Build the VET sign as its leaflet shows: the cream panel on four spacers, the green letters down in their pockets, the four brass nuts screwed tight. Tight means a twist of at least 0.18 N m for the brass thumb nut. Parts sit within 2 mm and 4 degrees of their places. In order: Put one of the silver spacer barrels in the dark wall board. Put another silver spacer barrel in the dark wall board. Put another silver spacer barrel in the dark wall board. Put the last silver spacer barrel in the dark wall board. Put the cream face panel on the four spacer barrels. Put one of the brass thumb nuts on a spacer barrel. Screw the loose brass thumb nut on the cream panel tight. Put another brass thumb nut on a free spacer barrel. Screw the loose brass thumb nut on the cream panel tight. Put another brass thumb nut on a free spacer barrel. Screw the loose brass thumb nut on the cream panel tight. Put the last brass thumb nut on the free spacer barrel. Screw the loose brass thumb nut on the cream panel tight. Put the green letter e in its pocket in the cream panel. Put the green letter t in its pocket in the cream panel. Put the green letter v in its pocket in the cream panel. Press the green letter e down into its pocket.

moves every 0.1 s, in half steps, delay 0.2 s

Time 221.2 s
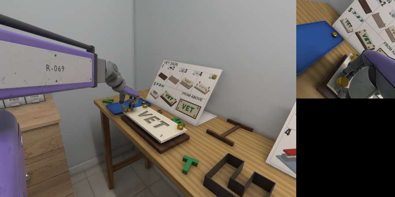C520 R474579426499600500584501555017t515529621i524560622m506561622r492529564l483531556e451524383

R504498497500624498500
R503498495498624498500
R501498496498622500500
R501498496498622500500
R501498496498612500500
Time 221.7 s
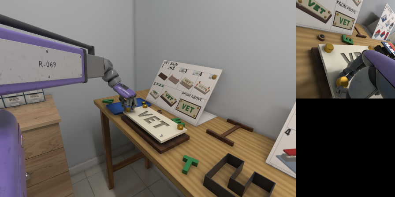C520 R475579426500600502585501447017t515529622i524560622m506561622r492529564l483531556e446525409

R501498496496594501500
R499498496496566501500t501510497i499495499m500497499r500500499
Rt500501500i500499500m500499500r500500499l500500501
R502498498498510502500t500499500i500501500m500501500r499500500l499500500
Rr499500500l501500500
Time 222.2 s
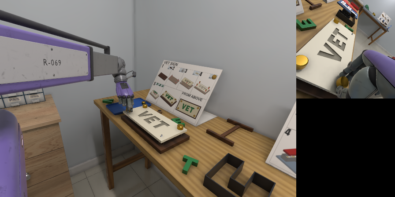C520 R475579426501600500542499409019t514527622i524560622m506561622r492529564l483531556e456525424

R500498498t501500500i500502501m500501500r500500499l501500500
R500498498500500500500t501500500m500501500r501500500l501500500
Rt501496500i500505501m500505500
Rt501495499i499510500m500507500r500500505l500500502
Rt500496500i500508500r499501510l500500508
Rt500499500l500501511
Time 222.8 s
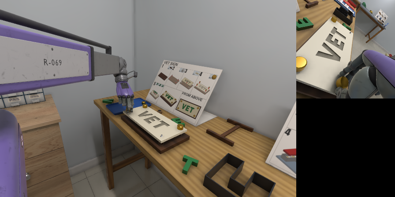C520 R475579426500600500542500409028t515523622i524566623m506566622r493529565l483531556e456525425

Rt500502500i500501499m501502500r499502508l499502508
Rm501501501r500501503l500501504
R500498498500488500500t500502500r500501503l500501502
R498498500500464500500l500500504
R496498501500434500500
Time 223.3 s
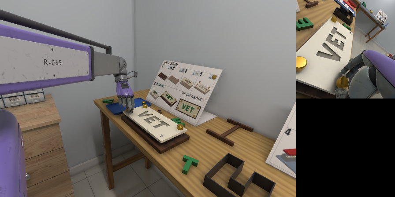C520 R475579426500600500546499411032t515524622i523571623m507570623r492531577l482532567e456525424

R498498500500404500500l500500503
R500498498500384500500
R500496498502376500500
R500496498502376500500
R500496498502374500500
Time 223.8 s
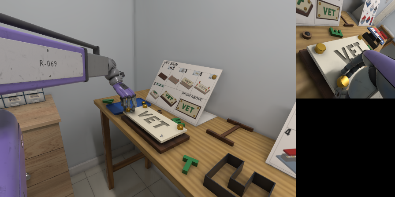C520 R474580426500600499594500467031t515524622i523571623m507570623r492531578l482532570e446525407

R501496496502374500500
R499496496502372500500
R501496496502378500500
R502496498502386502500
R502496498502392502500
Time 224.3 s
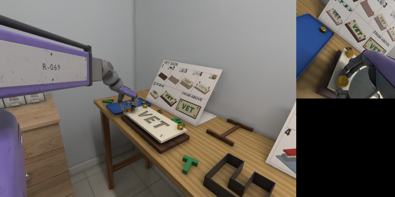C520 R474579426500600498575501566031t515524622i523571623m507570623r492531578l482532570e452524381

R502496498504396501500
R504496497502396502500
R504496499503392504500
R502496502501382504500
R502496502501378504500
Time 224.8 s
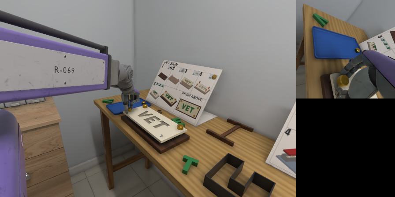C520 R474579426502600499486502599031t515524622i523571623m507570623r492531578l482532570e471523376

R502494500501374504500
R502496500501372504500
R502496500499374504500
R502496500499374504500
R502496500496374503500
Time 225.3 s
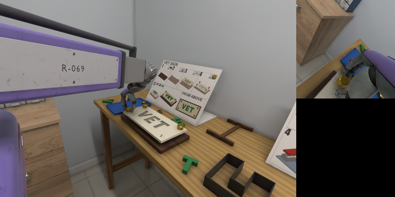C520 R474579426502600500412502547031t515524622i523571623m507570623r492531578l482532570e489524393

R500496500496386503500
R500496500496408501500i500502500m500499499
R500496498498440502500t500503500i500498500m500495499
R502496498498472500500t500504500i500497500m500495500
Rt500504500
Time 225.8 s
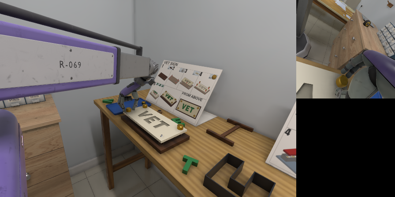C520 R474579426501600501406501465031t515524622i523572623m507569623r492531578l482532570e490524416

Rt500504500i500497500m500496500
Rt500504500i500497500m500501500
R500498498i500497500
Rt500499500i500497500m500501500
hold
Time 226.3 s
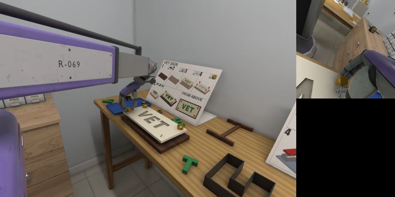C520 R474579426501600500408501461022t515529622i523566623m507567623r492531578l482532570e490524417

Rt500507498m500496499r500500499
Rt501513497i499496499m499493498r500499496l501499497
Rt501509498i500497499m499495498l502499496
Rr500499496
Rt501509497i499495499m500496498r500499496l502499496
R500496498500506500500t501511496i499494499m500495498r500499496l501499496
R500498498500528500500r500499496l501499496
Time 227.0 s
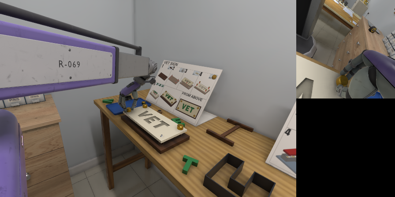C520 R474579426501600500408501461019t515531622i524565623m506565622r492530574l483531566e490525417

R499498496502556500500t501512496m500494498r500499496l501500496
R499498496502588500500r500499496
R499498496502610500500r500499496l500500498
R499496496502622502500t502514495i499493498m500494498r500499496l500500498
R499496496502626500500t502516494i499492498m500493498r500499496
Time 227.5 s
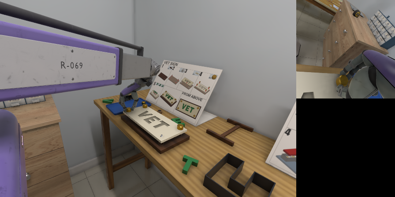C520 R474579426501600499403501523018t515531621i524565623m506564622r492528568l484530559e492524404

R500496498502626500500t503517494l500501499
R500498498502628500500r500500497l500501499
R500498498504626499500
R500498498504622497500
R500496498504616497500
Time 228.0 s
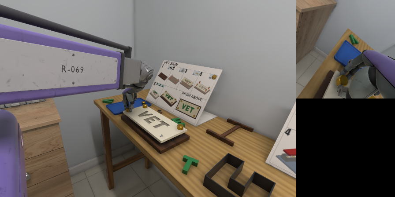C520 R474579426500600498463502593018t514531621i524564622m506563622r492528565l483531557e479524380

R500496498504610497500
R498496498502604498500t503517494r499501498
R498496500501604496500
R500496500501608496500
R500498500501614496500
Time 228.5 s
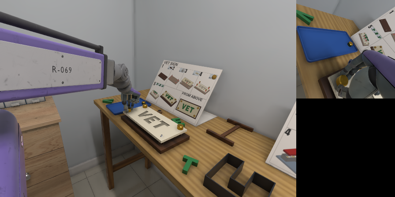C520 R474579426499600499560501580018t514531621i524564623m506564623r492528564l483531557e458523376

R502498502499620496500
R502496502499626496500
R502496502500628498500t505517494i498492498
R502496500500628498500
R502496500498618498500
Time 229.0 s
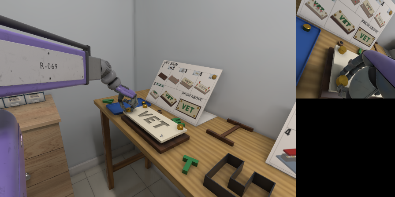C520 R474579426500600501600500502018t514531621i524564622m506564623r492529564l483531556e445524396

R502496500498598498500
R504496499498572498500t502511497i499495499m500496499r500500499
R504496499498538500500t500502500i500499500m500499500r500500499
Rt500499500i500501500m500501500r499500500
R502496498498502500500r499500500
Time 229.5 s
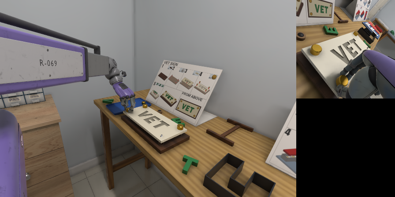C520 R474579426501600501576500435019t514530622i523565623m506564623r492529564l483531556e448525416

Rt501500500i500501500m500501500r500500499
Rt501500500i500502500m500501500r500500499
Rt501497499i500504500m500504499
Rt501497499m500504500
Ri500501500m500503500
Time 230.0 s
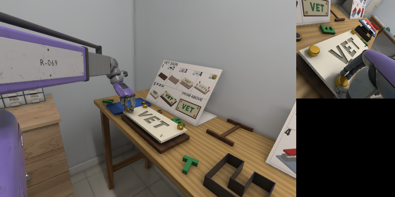C520 R474579426501600500576499435024t514527622i524567623m506566623r492528565l483531557e448525416

Rm500502500r500500503l500500502
R502498498500490500500i500501500m500502500r500501506l500500509
R502498498500466500500t500499501l500500507
R500498498500436500500l500501509
R500498498500408500500r499502505l500501506
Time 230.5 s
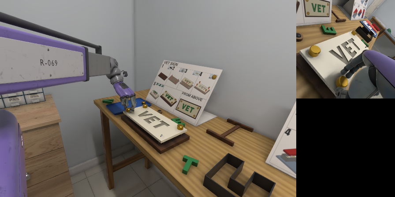C520 R474579426501600500584499446030t515524622i524570623m506570623r492529571l482531563e448525414

R500498498500386500500r499502505l500501506
R499498496500376500500r500501503l500501505
R499498496500374500500r500501502l500501502
R499498496502374502500r500500501l500501502
R502496498502378502500r500500501
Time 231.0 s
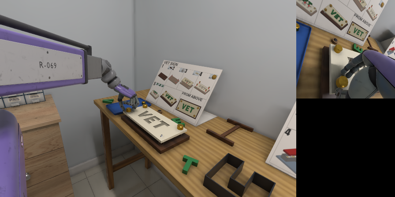C520 R474579426500600498596500528031t515524622i524570623m506570623r492531577l482532569e447524391

R502496498504386501500
R502496498504390501500
R502496498502394502500
R502496498502396502500
R502496500502392502500
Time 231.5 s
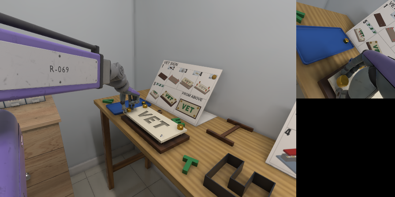C520 R474579426501600498524502597031t515524622i524570623m506571623r492531578l481532570e462523375

R502496500502384502500
R502496502501378504500
R502496502501374504500
R502498500501372504500
R502498498499372504500
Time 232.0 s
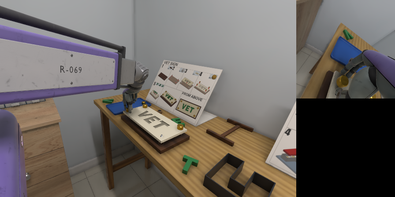C520 R474579426502600500432502573031t515524622i524570623m506571623r492531578l481532570e483524383

R500496498498374502500
R502496500496376503500
R500496500496386503500
R502498500496406503500
R500496498498436500500t500504500i500499500m500497500
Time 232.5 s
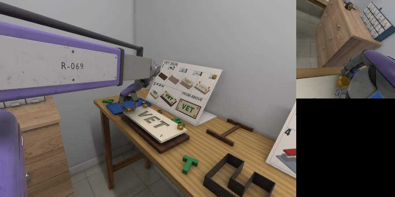C520 R474579426501600501401501489031t515524622i524570623m506571623r492531578l481532570e492524409

R500496498498468500500t500506500i500497500m500495500
hold
Rt500505500i500497500m500495500
Rt500500499i500497500m500495500
Rm500501500
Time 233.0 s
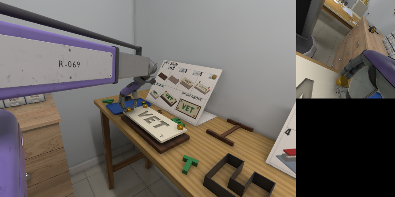C520 R474579426500600500408500462022t515528622i524566623m506565623r492531578l481532570e490525417

Ri500497500m500501499
Ri500497500
Rt500499500i500498500
Rt501505499m500497499r500500499l501500500
Rt501508498i499498499m500495499r500499496l502499496
R500498498500504500500
R500498498500524500500t501508498i499496499r500499496
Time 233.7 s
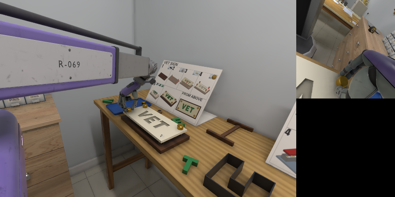C520 R474579426500600500408500462021t515529621i524565623m506565622r492531577l482532570e490525417

R500498498500552500500t501509498m499495499r500499496l502499496
R501498496502586500500t501511497i500495499m499494498r500499496
R501498496502610500500t501512497r500499496l501499496
R499498496502622500500t501513496i499493499m500494498r500499496l501499496
R500498498502626500500t502515495i499493498m500493497r500499496
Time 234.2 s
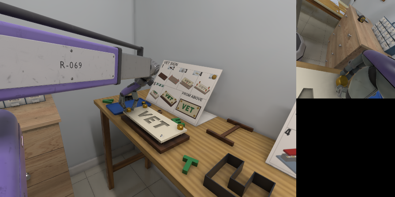C520 R474579426501600499400501501019t515530621i524564623m506564622r492530572l484530564e492524404

R500498498502626500500t502516494i498492498m500492497r500499496l501500497
R500498498502626500500r500499496
R500498498504624497500r500499496l500501499
R500498498504626497500r500500496l500501499
R500498498504618497500
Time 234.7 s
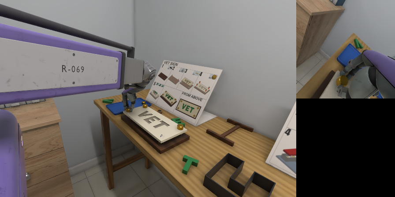C520 R474579426500600498451502587018t514530621i524564622m506563622r492528567l484530559e479524380

R500498498504608497500
R500498498502604498500
R500498498502604498500
R500498500501606496500t503515495r499501497l500501500
R500498500499614496500
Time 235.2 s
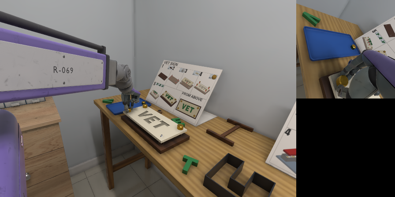C520 R474579426499600499551501586018t514531621i524564623m506564622r492528565l483530557e459523376

R502498500499622496500
R502498500499626496500
R502498500499626496500
R502498500498624498500
R502498500498620498500
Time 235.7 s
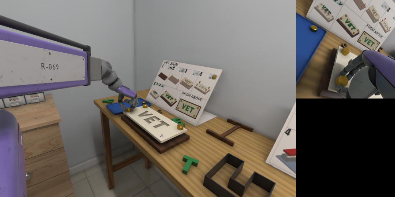C520 R474579426500600501600500503018t515530621i523564623m506563622r492529564l483531556e445524396

R502498500498602498500
R502496498498574498500t501510497i499495499m500496498r500500499
R502496498498540500500t500502500i500499500m500499500r500500499l501500500
Rt500499500i500501500m500501500r499500500l499500500
Rr499500500l499500500
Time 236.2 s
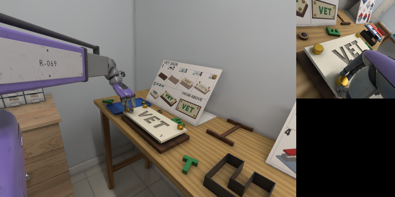C520 R474579426501600501577500437019t515530621i523564623m506563622r492529564l483531556e448525416

Rt501500500i500501500m500501500r500500499l500500501
Rt501500500i500501500m500501500r501500500l501500500
Rt501497500i500504500m500504500l501500501
Rt501497499r500500501
Ri500502500
Rt500499500i500501500m500502500r500500504l500501504
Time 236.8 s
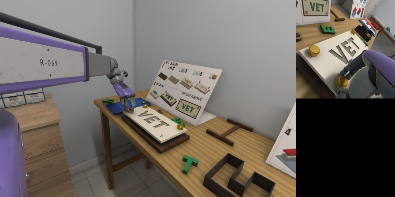C520 R474579426501600500576499435027t515526622i524568623m506568622r492529564l482531557e449525416

R502498498500494500500i500501500r500499506l500500506
R502498498500470500500m500502500r499501509l500500509
R500500498500440500500l500500506
R500498498500408500500r500502505l501500506
R500498498500388500500r500501503l500500504
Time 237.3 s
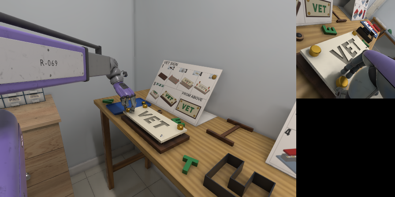C520 R474579426501600500583499444030t515525622i524570623m506570622r492529572l482531564e447525412

R499496496500376500500r500501503l500501504
R499498496500374500500
R499498496502374500500r500501501l500501502
R500498498502378502500
R502496498502384502500
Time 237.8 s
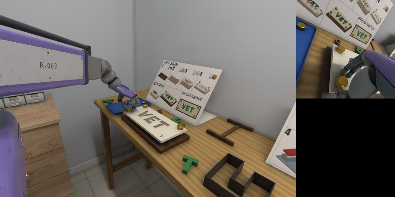C520 R474579426500600498593500536030t515525622i524570623m506571622r491531578l482532569e449524386

R502496498502392502500
R502496498504394501500
R502496498502394502500
R504496499502392502500
R504496499501386504500
